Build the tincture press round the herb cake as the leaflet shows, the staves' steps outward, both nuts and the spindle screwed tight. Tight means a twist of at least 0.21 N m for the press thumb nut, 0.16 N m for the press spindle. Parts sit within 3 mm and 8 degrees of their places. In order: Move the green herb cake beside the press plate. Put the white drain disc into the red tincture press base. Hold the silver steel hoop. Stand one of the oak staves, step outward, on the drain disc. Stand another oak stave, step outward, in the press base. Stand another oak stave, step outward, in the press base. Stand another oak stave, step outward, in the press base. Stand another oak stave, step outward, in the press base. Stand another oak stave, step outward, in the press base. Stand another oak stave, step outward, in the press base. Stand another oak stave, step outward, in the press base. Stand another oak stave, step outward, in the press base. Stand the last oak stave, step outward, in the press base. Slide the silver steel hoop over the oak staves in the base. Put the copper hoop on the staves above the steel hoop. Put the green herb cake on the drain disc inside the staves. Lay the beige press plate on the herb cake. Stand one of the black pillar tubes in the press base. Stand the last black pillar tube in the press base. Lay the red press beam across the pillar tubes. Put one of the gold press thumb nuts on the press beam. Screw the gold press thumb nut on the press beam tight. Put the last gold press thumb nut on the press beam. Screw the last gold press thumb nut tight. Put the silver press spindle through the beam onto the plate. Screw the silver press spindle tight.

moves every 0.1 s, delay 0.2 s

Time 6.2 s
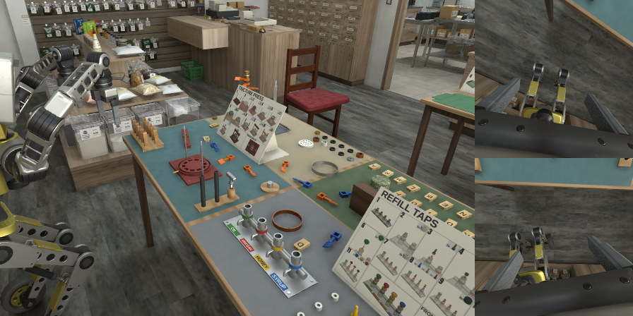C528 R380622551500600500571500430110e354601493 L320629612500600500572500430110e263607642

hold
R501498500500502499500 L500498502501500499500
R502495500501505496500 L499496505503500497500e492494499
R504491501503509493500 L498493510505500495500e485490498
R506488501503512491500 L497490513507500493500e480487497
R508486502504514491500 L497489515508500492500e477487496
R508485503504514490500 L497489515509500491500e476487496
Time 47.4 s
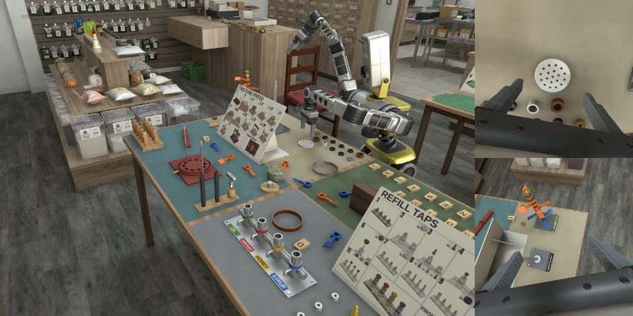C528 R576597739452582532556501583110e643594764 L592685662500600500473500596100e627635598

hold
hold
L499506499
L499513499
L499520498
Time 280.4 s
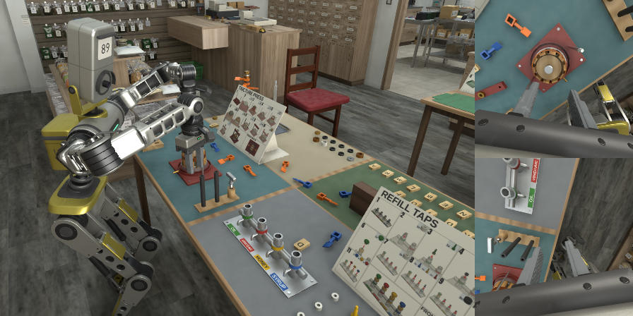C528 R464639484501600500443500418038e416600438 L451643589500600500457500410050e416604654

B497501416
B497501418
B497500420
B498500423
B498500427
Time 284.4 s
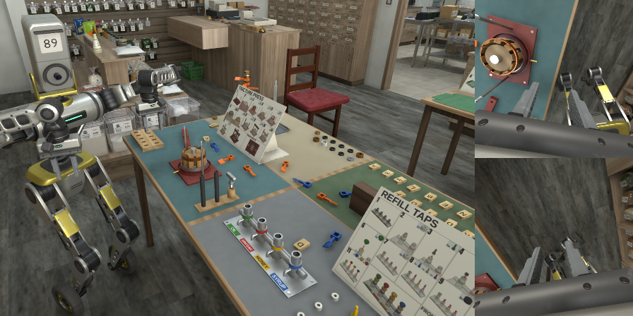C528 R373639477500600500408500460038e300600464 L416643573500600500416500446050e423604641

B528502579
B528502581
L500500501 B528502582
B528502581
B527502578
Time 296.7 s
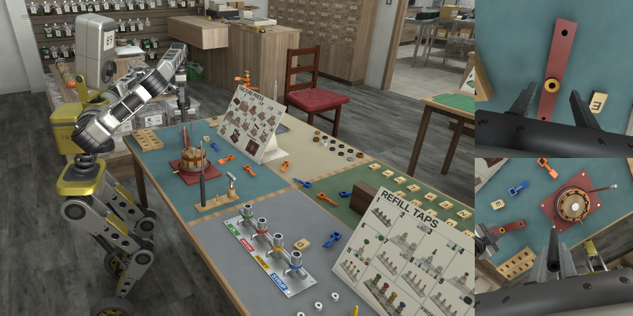C528 R439627616499600500514500401016e426586546 L430691677500600500598500521056e366624709

R501504499
R500502500
hold
hold
hold
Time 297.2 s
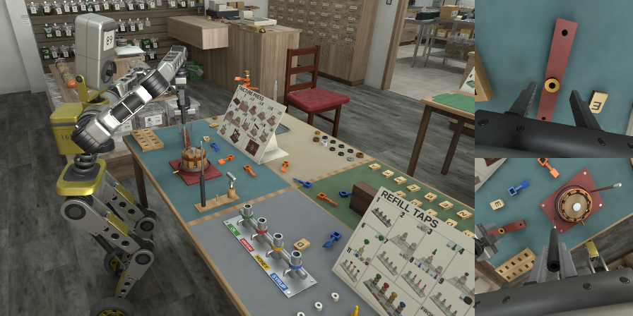C528 R439629616499600500514500401016e427586546 L430691677500600500598500521056e366624709

hold
R501500499
R501501499
R501502499
R501503499
R501503499
R501502499
R500500499
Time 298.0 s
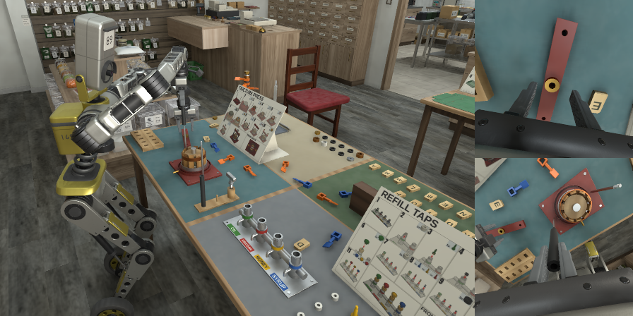C528 R439630615499600500514500401016e427587545 L430691677500600500598500521056e366624709

hold
hold
R500500500
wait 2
R499501501
R499502501
R499502501
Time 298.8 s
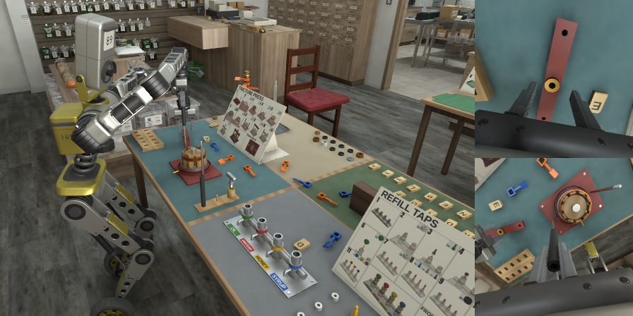C528 R439631615499600500514500401016e427587545 L430691677500600500598500521056e366624709

R500502501
R500503500
R500504500
R499503500
R499503501
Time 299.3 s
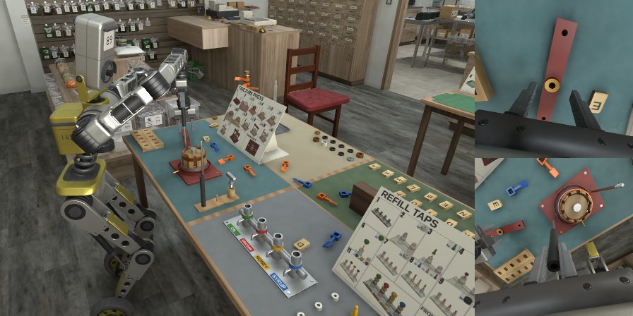C528 R439632615499600500514500401016e428587545 L430691677500600500598500521056e366624709

hold
hold
hold
R500503500
R500507500
R501511500
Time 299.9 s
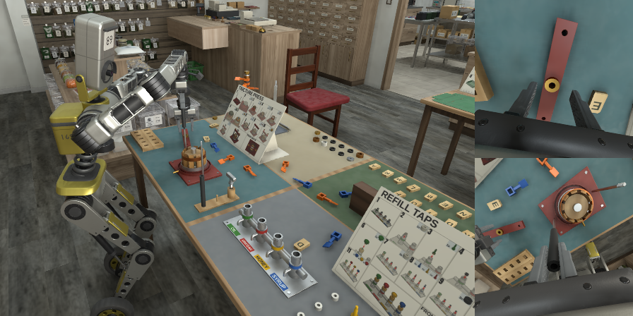C528 R439633616499600500514500401016e428588545 L430691677500600500598500521056e366624709

R501513500
R501517499
R500520499
R501526500
R501524501
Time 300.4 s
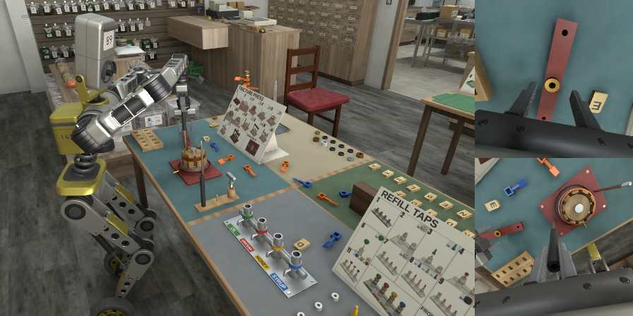C528 R439638615499600500514500401016e430590544 L430690677500600500598500521056e366624709

R500525500e504507500
R500526500
R500525500
R500524500
R500524500
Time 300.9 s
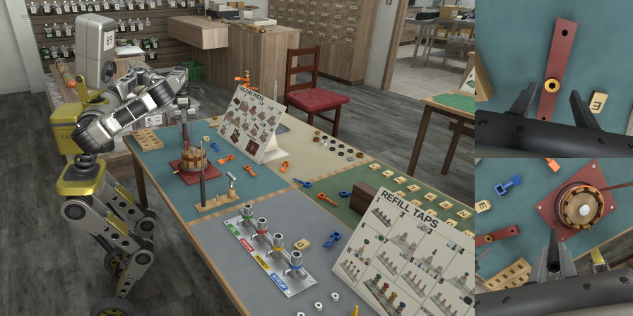C528 R439652616499600500514500401016e432595544 L430691677500600500598500521056e366624709

R500525501
R500526501
R500525501
R500521500
R501516500
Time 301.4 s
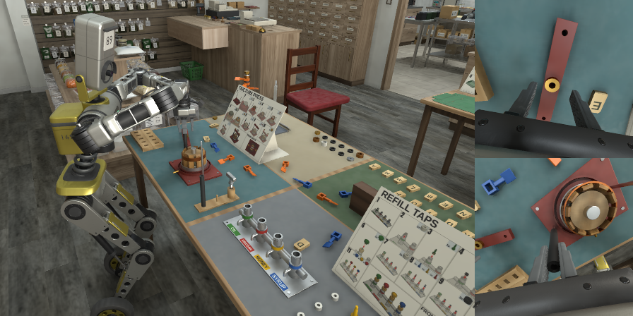C528 R439666616499600500514500401016e435601544 L430690677500600500598500521056e366624709

R501512499
R501510498
R501508498
R501506499
hold
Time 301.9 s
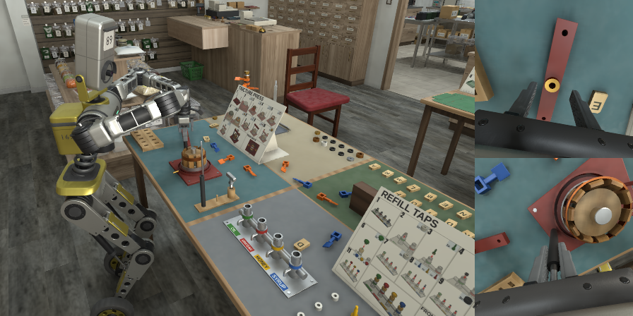C528 R439674615499600500514500401016e437605545 L430691677500600500598500521056e366624709

hold
hold
R501500499500500500522
hold
hold
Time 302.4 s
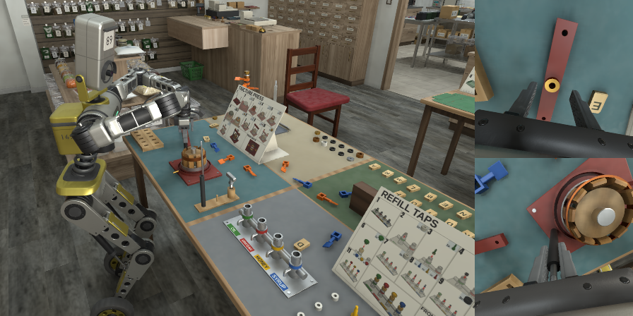C528 R439676615499600500514500401016e437605545 L430691677500600500598500521056e366624709

hold
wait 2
R499490500e497491501
R498479501
R497468501
R497462501499500499500
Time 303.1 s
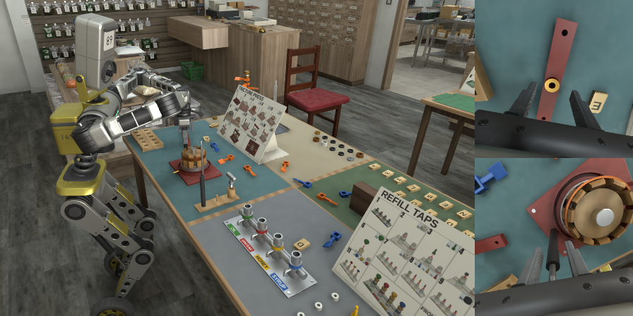C528 R439674615499600500514500401038e436604544 L430691677500600500598500521056e366624709

R497459498
R498463494500500500500
R503474481
R508486468
R510495459
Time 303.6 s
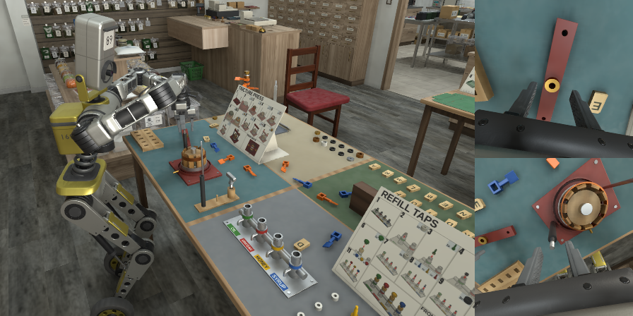C528 R438655614500600500514500401038e433595542 L430691677500600500598500521056e366624709

R511499455e501497457
R512500453
R512500453
R512502451
R512503450e493505455
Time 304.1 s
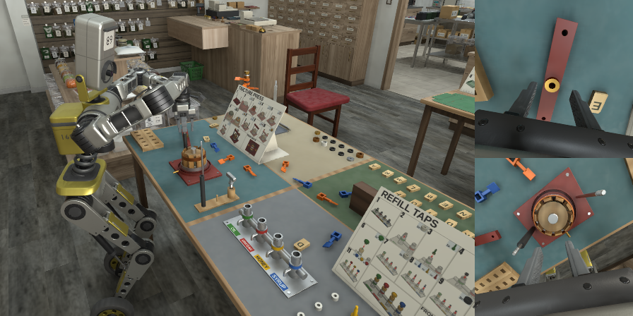C528 R443652593500600500514500401038e434593522 L430691677500600500598500521056e366624709

R513502451
R515500453
R514500454
R513500454
R514504455e484509468
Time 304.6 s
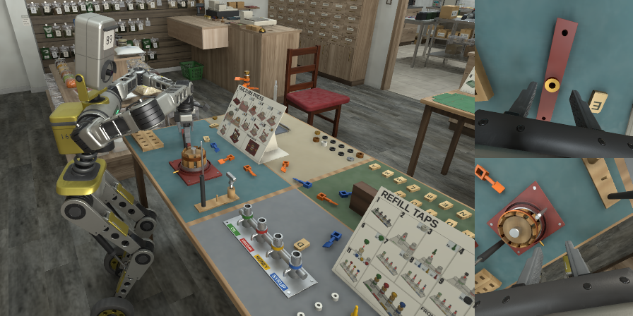C528 R450652568500600500514500401038e430597498 L430691677500600500598500521056e366624709

R516508455
R518509455
R518509455
R518509454
R518509455
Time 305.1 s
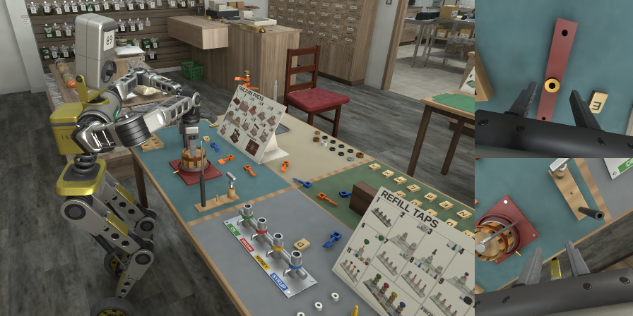C528 R458655544500600500514500401038e422604481 L430691677500600500598500521056e366624709

R514512465e489508487
R509515478
R505516490
R503517496
R501517498
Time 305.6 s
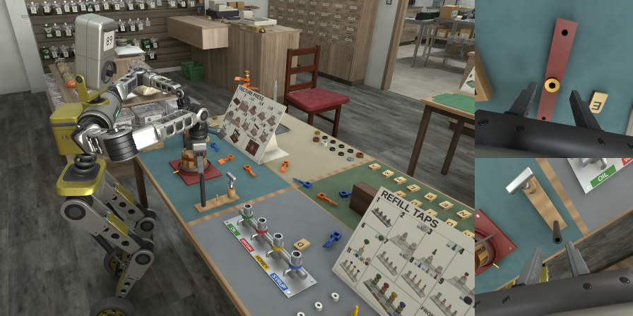C528 R466661524500600500514500401038e416610472 L430691677500600500598500521056e366625709

R501514499
R501510500
R500506500
R500503500
hold
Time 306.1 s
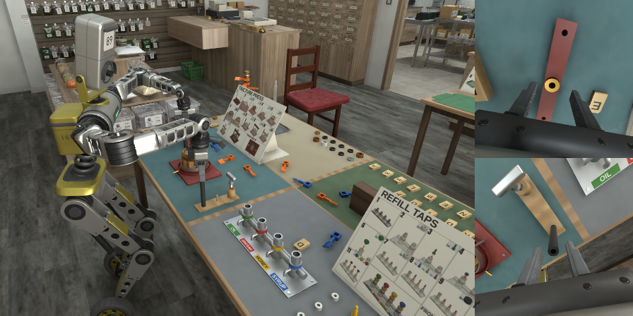C528 R467669523500600500514500401038e416613471 L430691677500600500598500521056e366625709

hold
hold
R500503500500500500497
R501507500500500500494
R500511500
R500513501
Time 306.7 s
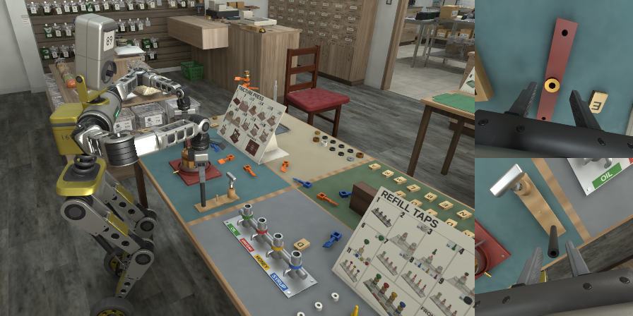C528 R467670523500600500514500401038e417613471 L430691677500600500598500521056e366625709

R500512501
R500510500500500500496
R500507500
R500505500
hold
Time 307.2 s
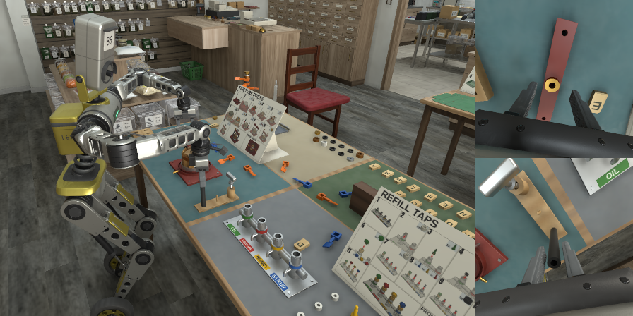C528 R467676523500600500514500401028e417615471 L430691677500600500598500521056e366625709

hold
hold
R500500500500500500494
hold
R500500500500500500494
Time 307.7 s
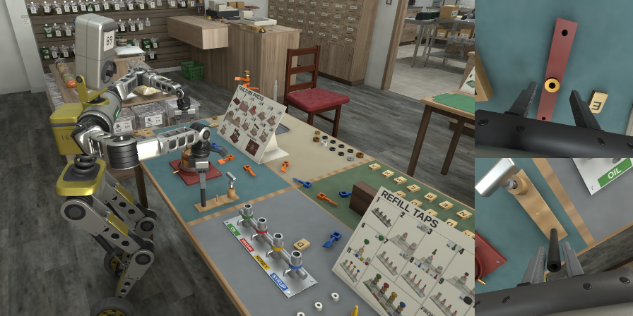C528 R467677523500600500514500401028e417615471 L430691677500600500598500521056e366625709

hold
R500500500500500500494
hold
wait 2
R500497500
R500494500
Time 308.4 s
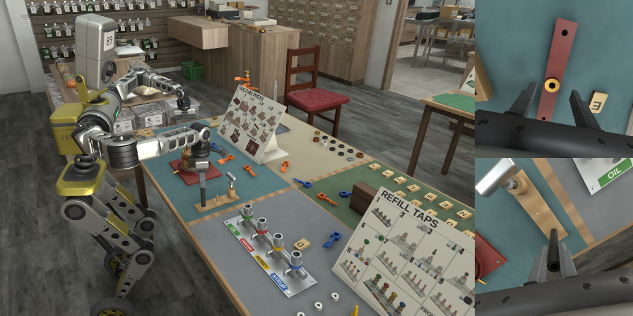C528 R467677523500600500514500401016e417615471 L430691677500600500598500521056e366625709

R500491500
R500490501
R501486501
R501482501e500491502
R501478502
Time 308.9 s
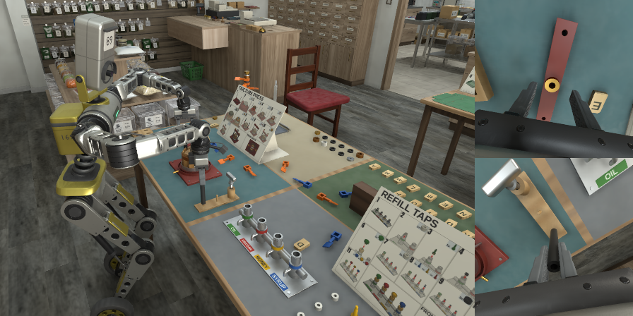C528 R467673523500600500514500401016e417615471 L430691677500600500598500521056e366625709

R500475505
R497471513
R494466522
R494463529
R496462531e510478521
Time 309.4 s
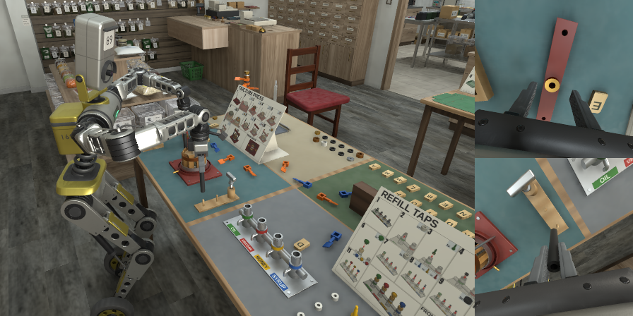C528 R467660527500600500514500401016e418610473 L430691677500600500598500521056e366624709

R497461532
R496462533
R496468534
R497474534
R498479534e508483528
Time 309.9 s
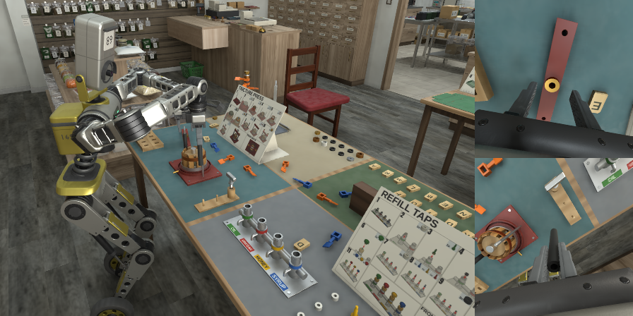C528 R464640544500600500514500401016e423599484 L430691677500600500598500521056e366624709

R498481534
R498481534
R498481533
R498484531
R498489527
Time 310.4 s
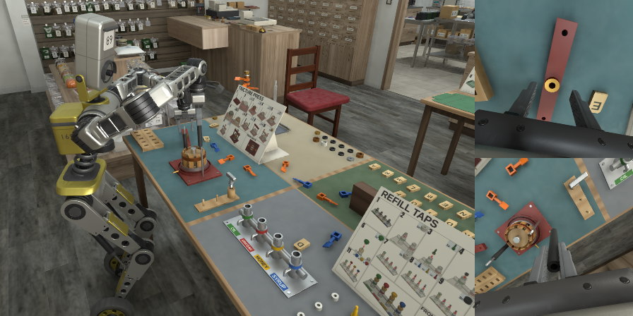C528 R463629562500600500514500401016e427591500 L430691677500600500598500521056e366624709

R499497523
R499503519
R500506514
R500506509
R500506504
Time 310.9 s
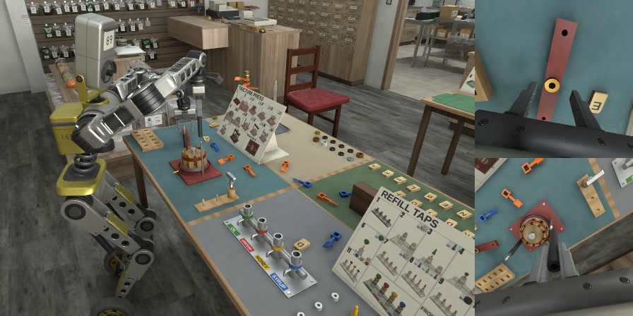C528 R462626574500600500514500401016e430588512 L430691677500600500598500521056e366624709

R500506501e499499499
R500505499
R500503499
hold
hold
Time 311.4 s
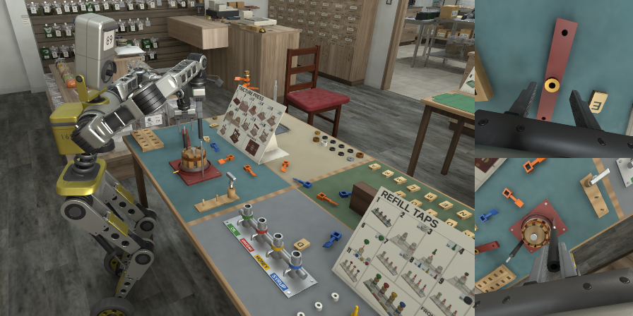C528 R462629576500600500514500401016e430588513 L430691677500600500598500521056e366624709

hold
R500501500
R500503500
R500504500
R500504500
R500505500
R500505500
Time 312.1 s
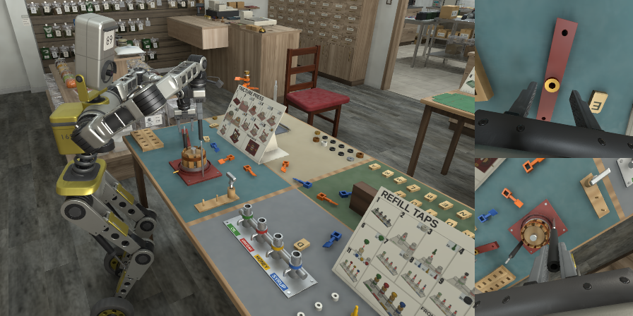C528 R462630576500600500514500401016e430589513 L430691677500600500598500521056e366624709

R500505500
R500505501
R500504501
R500502500
R500501500
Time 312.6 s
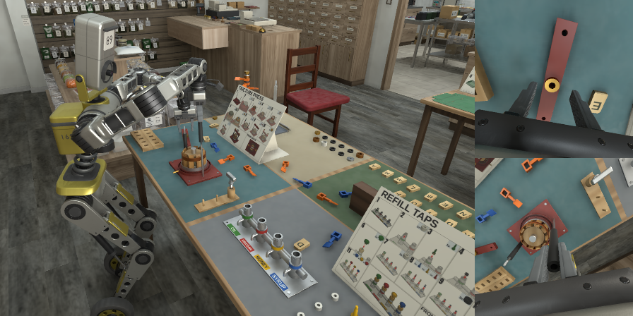C528 R462633576500600500514500401016e431590512 L430691677500600500598500521056e366624709

hold
hold
hold
R500504500
R499508500
R499512500
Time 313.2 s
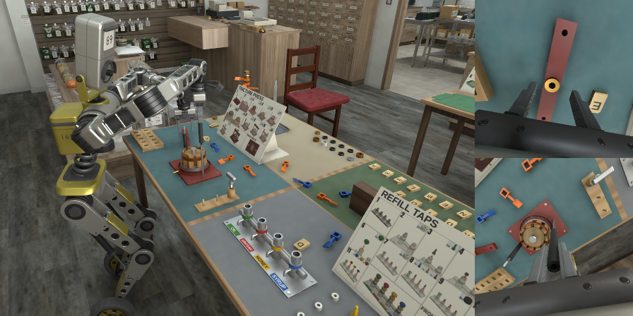C528 R462634576500600500514500401016e431590512 L430691677500600500598500521056e366624709

R499515500
R499519500
R500528500
R501527500
R500526500e504508497
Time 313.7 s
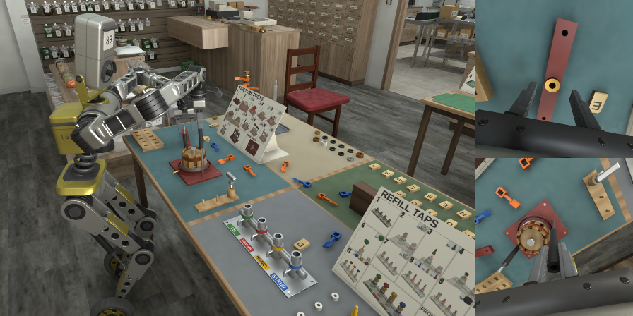C528 R462642576500600500514499401016e432593511 L430691677500600500598500521056e366624709

R499527500
R498528500
R499528499
R499527499
R499527500
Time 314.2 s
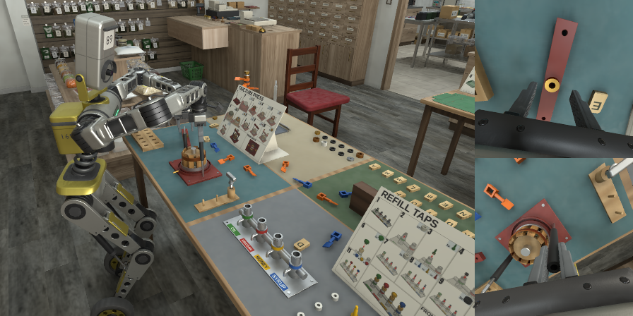C528 R462657576500600500514500401016e435598509 L430691677500600500598500521056e366624709

R500526501
R500524500
R500520500e502506501
R500515500
R500511500
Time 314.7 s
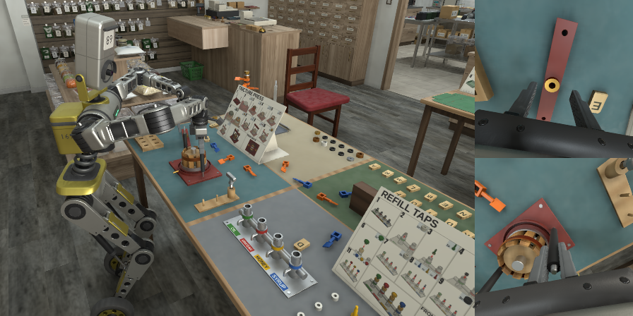C528 R462670576500600500514500401016e437605509 L430691677500600500598500521056e366624709

R500509500
R500506500
hold
hold
hold
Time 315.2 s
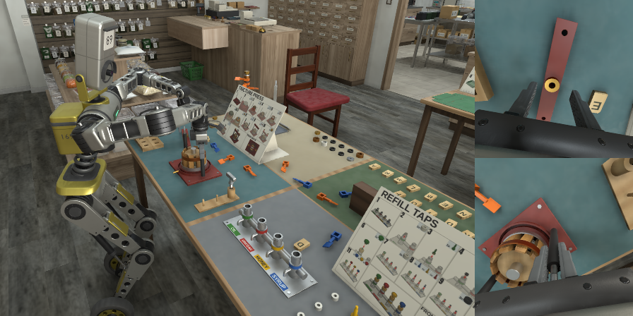C528 R462675576500600500514500401016e438607509 L430691677500600500598500521056e366624709

R500500500500500500522
hold
hold
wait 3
R500490500 L500504500500500500503
R500479500 L500508499500500500497
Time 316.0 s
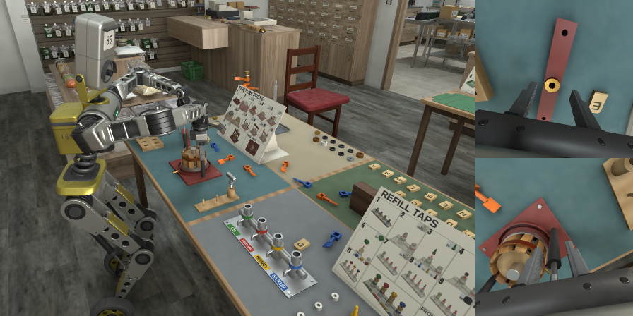C528 R462675576500600500514500401038e438607509 L430691677500600500598500521056e366624709

R500466499 L499512499
R500460497 L499514499
R499459495 L498515499
R495464492e490482493 L499514500500499500496
R491476480500504500500 L499511500
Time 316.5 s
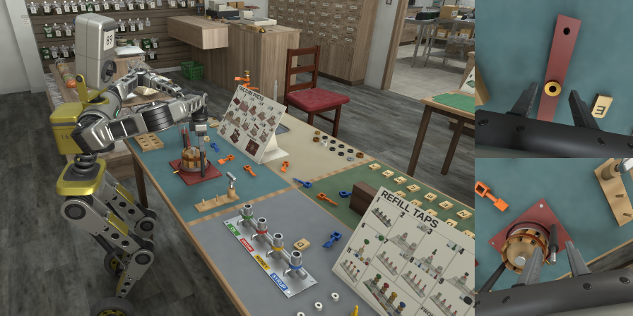C528 R462663575500600500514500401038e436602508 L430695677500600500598500521053e367625709

R487488468500508500500 L500508500
R486497458500511500500 L499506499
R486500454500512500500 L499506500500501500497
R486502452500512501500 L499505500500500500507
R486503450499512501500e473508458 L500503500
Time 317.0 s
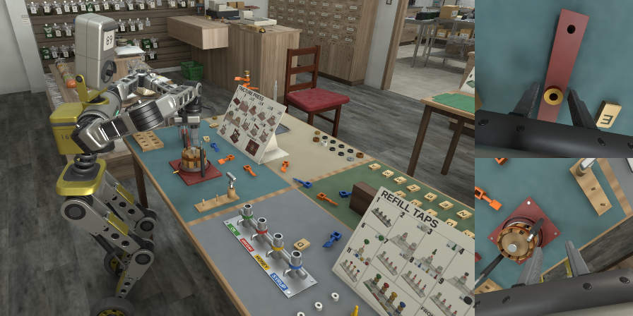C528 R457652563500600500505500400038e429597496 L430701677500600500598500521049e368627708

R487503451499511500500 L500502500
R488503452500511500500
R490505453500511501500
R491507452499510501500
R492508452499510500500e468519472
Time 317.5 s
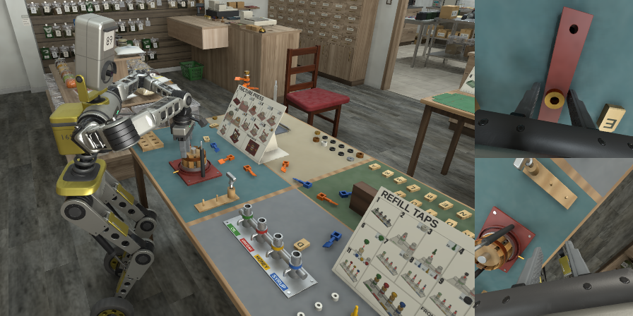C528 R450653537501600500483501401038e415603474 L429702677500600500598500521046e368627709

R492507452499510500500
R493507450500510500500
R495508448500510500500
R495508448499510500500
R494507452499509501500
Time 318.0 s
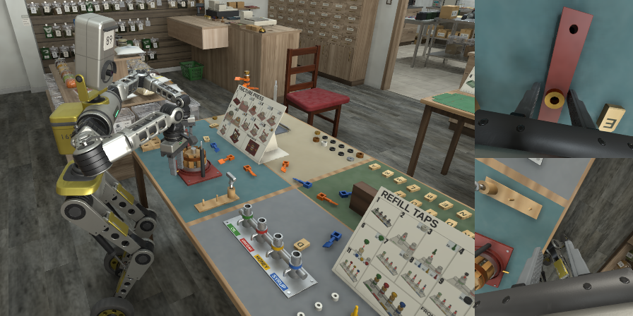C528 R446657511500600500465500406038e398615459 L429702677500600500598500521046e368627709

R496506462499508501500
R499504473499506500500
R501502486
hold
hold
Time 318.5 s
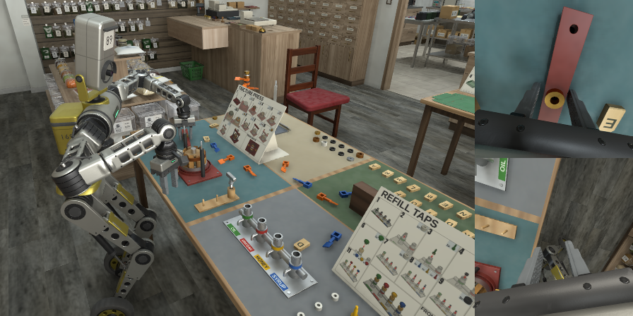C528 R444660489500600500451500413038e385626453 L429702677500600500598500521046e368627709

hold
L500500500500500500460
L500500500500500500460
L500500500500500500465
hold
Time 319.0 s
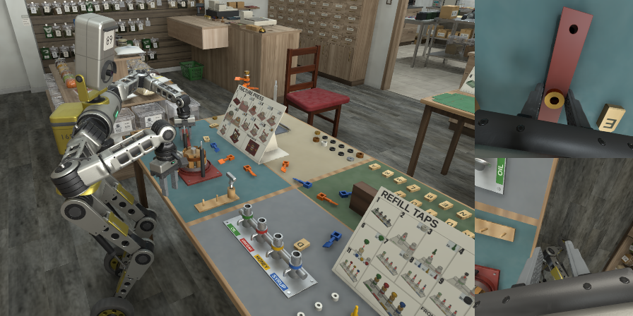C528 R444660488500600499450500413038e385626453 L429702677500600500598500521033e368627708

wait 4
L500495500
L500490500
L501483499
L501478498
L502467495
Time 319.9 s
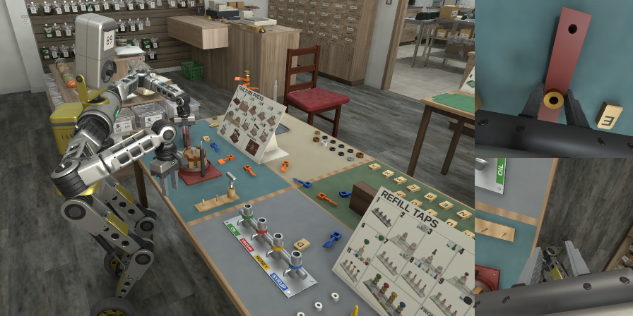C528 R444660488500600499451499413038e385626453 L429700677500600500598500521034e368627709

L502456493500498500500
L502451491
L502450490500497500500
L502452484500497500500e509483496
L502455477500496500500
